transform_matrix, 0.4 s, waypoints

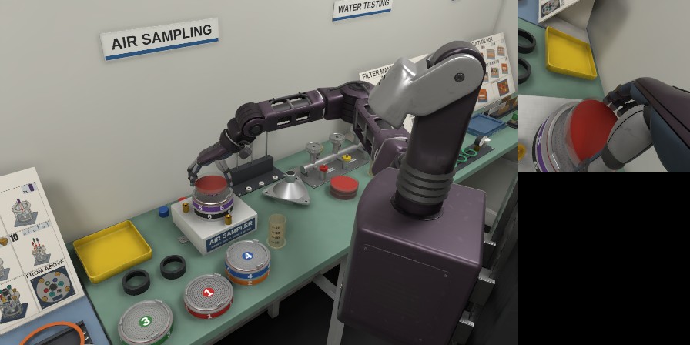R 533 -193 925, 3 1 -100, 90 43 3, 81, tips 12 -9 103, 18 85 105, 3 86 105, -10 82 102, -24 80 90. Base. Camera 47 478 1487, 39 -75 -54, -88 -47 1
matrix: -0.431 0.902 0.026 0.533 0.903 0.430 0.015 -0.193 0.002 0.030 -1.000 0.925; gripper: 0.081; thumb: 0.012 -0.009 0.103; index: 0.018 0.085 0.105; middle: 0.003 0.086 0.105; ring: -0.010 0.082 0.102; little: -0.024 0.080 0.090
base: 0.000 0.000 0.000

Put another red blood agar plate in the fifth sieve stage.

matrix: -0.430 0.902 0.046 0.531 0.902 0.431 -0.015 -0.193 -0.034 0.034 -0.999 0.907; gripper: 0.067; thumb: 0.012 0.001 0.105; index: 0.018 0.078 0.107; middle: 0.003 0.082 0.106; ring: -0.010 0.081 0.102
